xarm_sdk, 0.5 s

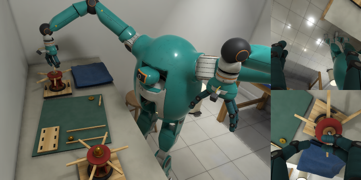R 347 -604 212, 0 0 -100, 2 -100 0, 21, tips 0 -20 130, 12 19 131, -12 19 131. L 271 368 367, 0 0 -100, 0 -100 0, 126, tips 0 75 145, 12 -74 147, -12 -74 147. Base. Camera 815 481 792, -63 -53 -57, -67 74 4
right.set_servo_cartesian([346.7, -604.1, 211.6, 179.8, 0.0, 1.0])
right.set_gripper_position(144)
right.move_thumb(0.0, -19.8, 129.7)
right.move_index(11.5, 18.6, 130.8)
right.move_middle(-11.5, 18.6, 130.6)
left.set_servo_cartesian([270.7, 367.9, 367.1, -180.0, 0.0, 0.0])
left.set_gripper_position(850)
left.move_thumb(0.0, 75.1, 145.4)
left.move_index(11.5, -74.0, 146.6)
left.move_middle(-11.5, -74.0, 146.6)
base.move(0.0, 0.0, 0.0)

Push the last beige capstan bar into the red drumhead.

right.set_servo_cartesian([346.7, -604.0, 211.2, 179.7, 0.0, 1.0])
right.set_gripper_position(146)
right.move_thumb(0.0, -19.8, 129.8)
right.move_index(11.5, 19.0, 130.7)
right.move_middle(-11.5, 18.8, 130.6)
left.set_servo_cartesian([270.8, 368.0, 366.7, -180.0, -0.1, 0.1])
base.move(-36.1, 20.2, -0.3)
